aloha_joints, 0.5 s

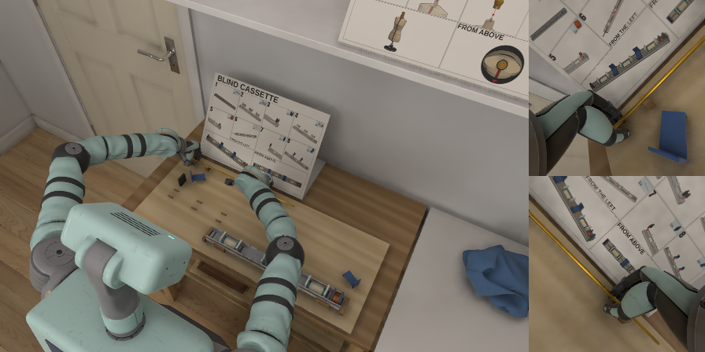R joints 91 8 -79 43 71 -70 86, 659 63 28, -1 0 -100, 100 0 -1, 7, tips 13 28 105, 18 49 105, 3 48 105. L joints 85 65 -95 74 83 -38 54, 660 343 27, 0 0 -100, -100 0 0, 9, tips 13 -27 104, 17 -48 105, 3 -49 105. Torso joints 204. Base. Camera -39 -340 1128, 54 31 -78, 50 -87 0
[1.476, 1.127, -1.658, 1.285, 1.443, -0.657, 0.934, 0.11, 0.013, -0.027, 0.104, 0.017, -0.048, 0.105, 0.003, -0.049, 0.105, 1.589, 0.140, -1.385, 0.757, 1.240, -1.219, 1.492, 0.09, 0.013, 0.028, 0.105, 0.018, 0.049, 0.105, 0.003, 0.048, 0.105, 0.204, 0.000, 0.000, 0.000]

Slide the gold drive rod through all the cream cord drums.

[1.482, 1.132, -1.656, 1.288, 1.452, -0.665, 0.930, 0.00, 0.013, -0.034, 0.104, 0.018, -0.042, 0.105, 0.003, -0.042, 0.105, 1.594, 0.146, -1.380, 0.763, 1.245, -1.227, 1.491, 0.00, 0.013, 0.036, 0.104, 0.018, 0.042, 0.105, 0.003, 0.041, 0.105, 0.204, 0.000, 0.000, 0.000]
